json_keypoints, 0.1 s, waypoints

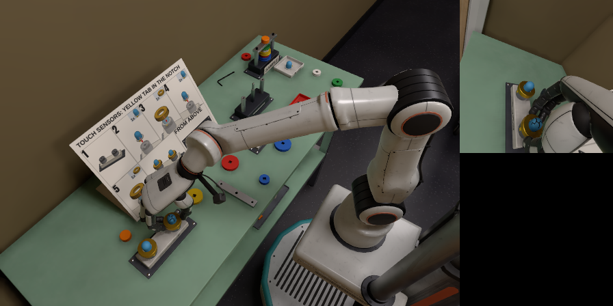R 500 343 917, 1 -1 -100, 58 82 0, 40, tips 21 36 176, 34 98 178, 8 95 178, -14 61 79, -31 59 72. Camera 134 556 1749, 35 -47 -81, -82 -57 -2
{"arm": {"points": [499.0, 344.1, 1036.6, 482.5, 319.0, 916.6, 517.0, 367.8, 916.5], "thumb": [21.3, 35.6, 176.4], "index": [34.5, 98.2, 178.1], "middle": [8.5, 95.1, 178.0], "ring": [-14.3, 60.8, 79.4], "little": [-31.2, 59.2, 71.8]}}

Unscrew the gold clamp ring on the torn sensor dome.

{"arm": {"points": [499.3, 343.9, 1036.5, 498.0, 321.3, 916.5, 500.9, 366.5, 916.5], "thumb": [24.0, 59.8, 170.3], "index": [31.8, 85.7, 175.0], "middle": [8.6, 83.5, 173.8], "ring": [-14.9, 60.6, 79.9], "little": [-30.6, 59.2, 71.9]}}
